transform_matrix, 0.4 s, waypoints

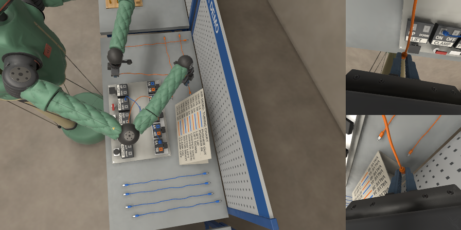R 900 -177 1037, 14 -12 -98, 66 75 1, 11. L 452 -62 1034, -18 2 -98, -9 -100 0, 11. Base. Camera 645 -789 2295, 10 31 -95, 99 -14 6
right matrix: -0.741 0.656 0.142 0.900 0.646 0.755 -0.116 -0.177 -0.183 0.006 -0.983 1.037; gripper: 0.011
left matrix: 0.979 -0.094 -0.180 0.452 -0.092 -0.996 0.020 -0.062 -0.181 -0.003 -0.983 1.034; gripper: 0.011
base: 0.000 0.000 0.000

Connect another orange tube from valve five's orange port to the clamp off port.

right matrix: -0.527 0.846 -0.079 0.845 0.836 0.533 0.130 -0.314 0.152 0.002 -0.988 1.076; gripper: 0.000
left matrix: 0.978 -0.151 0.148 0.445 -0.149 -0.989 -0.025 -0.119 0.150 0.002 -0.989 1.073; gripper: 0.000
